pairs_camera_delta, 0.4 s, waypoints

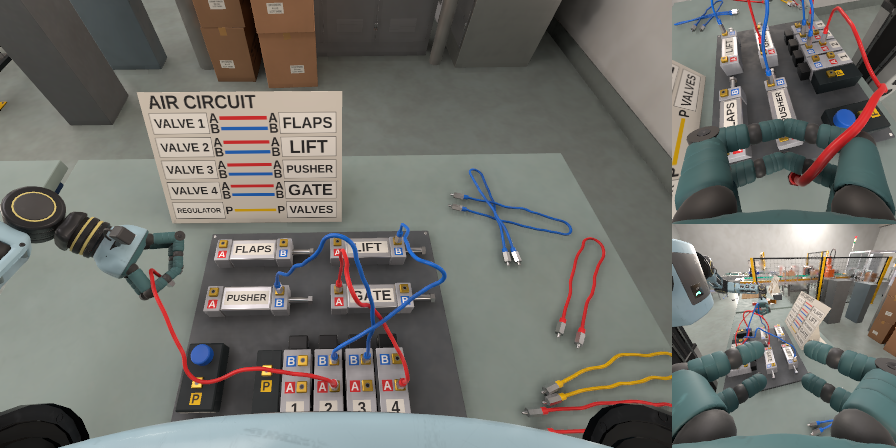R 433 -41 341, -96 -10 28, 24 -82 53, 33, tips 19 -25 110, 19 25 109, -19 25 109, -19 -25 109. L -264 89 554, 76 46 46, -22 85 -48, 0, tips 19 4 106, 19 -5 105, -19 -5 106, -19 5 106. Base. Head 0 57. Camera 1480, 0 -54 -84

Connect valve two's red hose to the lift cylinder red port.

R: position x=+0 y=+0 z=+0 grip=+1 thumb thumb_x=+0 thumb_y=+0 thumb_z=+0 index index_x=+0 index_y=+1 index_z=+0 middle middle_x=+0 middle_y=+0 middle_z=+0 ring ring_x=+0 ring_y=-1 ring_z=+1 | L: position x=-49 y=+67 z=+35 rotation rx=-1.0 ry=-7.8 rz=+6.2 thumb thumb_x=+0 thumb_y=-10 thumb_z=-7 index index_x=+0 index_y=+14 index_z=-11 middle middle_x=+0 middle_y=+14 middle_z=-12 ring ring_x=+0 ring_y=-15 ring_z=-12 | base forward=+0 left=+0 turn_left=+0.0 | head pan=-0.1 tilt=-0.1
